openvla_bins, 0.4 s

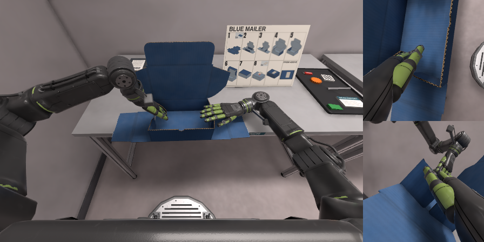R 150 19 608, -62 58 53, -73 -17 -67, 30, tips 55 104 74, 27 144 96, 5 153 101, -17 144 98, -40 124 84. L -140 14 518, -32 79 52, -64 22 -73, 28, tips 56 -104 74, 27 -140 101, 4 -154 102, -18 -147 96, -40 -123 85. Base. Head 0 52. Camera 1312, 0 -62 -79

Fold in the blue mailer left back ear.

128 128 128 128 128 128 73 128 128 128 128 127 129 128 128 128 128 128 128 128 128 129 131 128 128 128 128 128 75 128 128 128 128 128 128 128 129 128 128 129 129 128 128 128 128 128 128 128 128
